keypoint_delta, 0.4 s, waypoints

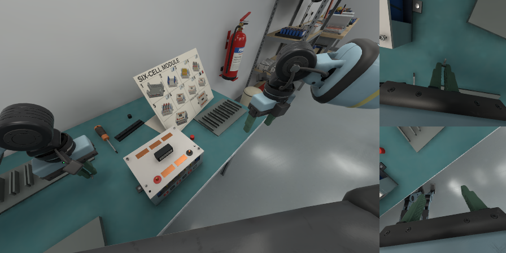R 236 317 303, 0 100 0, 94 0 35, 80. L -313 387 165, 0 100 -1, -73 0 -68, 8. Base. Head -9 47. Camera 478, 0 73 68, 100 0 0

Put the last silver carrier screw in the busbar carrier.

R500500500 L500439501506500505494500494 B500500500
